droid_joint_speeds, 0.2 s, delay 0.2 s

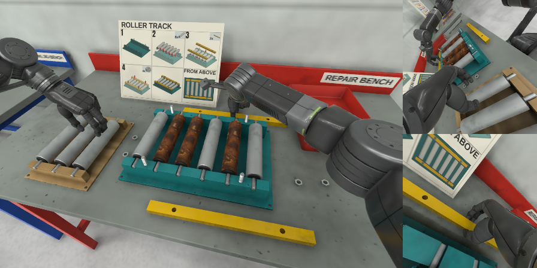R joints 95 -1 -88 45 56 -65 55, 712 26 9, -1 0 -100, 100 -3 -1, 20, tips 15 29 124, 23 63 125, 6 64 125, -10 43 56, -22 42 51. L joints 105 69 -90 71 127 -94 -86, 483 429 88, 0 0 -100, 2 100 0, 46, tips 15 -16 124, 24 -77 126, 7 -77 125, -10 -40 66, -21 -39 59. Torso joints 181. Base. Camera 164 21 456, 69 16 -71, 20 -98 -3

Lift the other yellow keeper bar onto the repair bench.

[0.00, -0.01, 0.00, -0.02, 0.00, 0.00, -0.01, 0.78, -0.003, -0.081, 0.023, 0.004, 0.046, 0.011, 0.001, 0.043, 0.013, 0.000, 0.000, 0.000, 0.000, 0.000, 0.000, -0.01, 0.00, 0.00, -0.01, 0.00, 0.01, -0.01, 0.50, 0.000, 0.000, 0.000, 0.000, 0.000, 0.000, 0.000, 0.000, 0.000, 0.000, 0.000, 0.000, 0.000, 0.000, 0.000, 0.000, 0.000, 0.000, 0.00]
